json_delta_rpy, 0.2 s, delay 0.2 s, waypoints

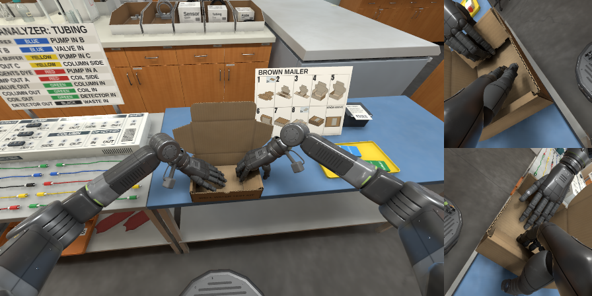R 447 -141 833, 0 -3 -100, -1 100 -3, 74, tips 15 6 126, 20 96 127, 4 94 125, -12 92 121, -28 94 107. L 436 72 808, 2 18 -98, -6 98 17, 30, tips 55 -104 74, 26 -144 97, 4 -153 102, -18 -145 97, -39 -120 88. Base. Head -3 46. Camera 85 -4 1397, 67 -3 -74, -5 -100 0

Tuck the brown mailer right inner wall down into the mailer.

{"right": {"position": {"x": 0.4, "y": -3.7, "z": -3.9}, "rotation": {"roll": -0.1, "pitch": 0.0, "yaw": 0.0}, "grip": 0.73, "thumb": {"thumb_x": 0.0, "thumb_y": 1.0, "thumb_z": 0.0}, "index": {"index_x": 0.2, "index_y": 1.4, "index_z": -1.2}, "middle": {"middle_x": 0.0, "middle_y": -0.2, "middle_z": 0.0}, "ring": {"ring_x": 0.0, "ring_y": 0.2, "ring_z": 0.0}, "little": {"little_x": 0.0, "little_y": 0.1, "little_z": 0.3}}, "left": {"position": {"x": -2.7, "y": 4.6, "z": -10.2}, "rotation": {"roll": 3.7, "pitch": 1.1, "yaw": -0.2}, "grip": 0.16, "thumb": {"thumb_x": 0.1, "thumb_y": -0.4, "thumb_z": 0.7}, "index": {"index_x": 0.0, "index_y": -0.2, "index_z": -0.2}, "middle": {"middle_x": 2.9, "middle_y": 17.7, "middle_z": 16.1}, "ring": {"ring_x": 0.0, "ring_y": -0.3, "ring_z": -0.2}, "little": {"little_x": -0.4, "little_y": -2.4, "little_z": -3.5}}, "base": {"forward": -0.3, "left": 0.0, "turn_left": 0.0}, "head": {"pan": -0.1, "tilt": -0.1}}
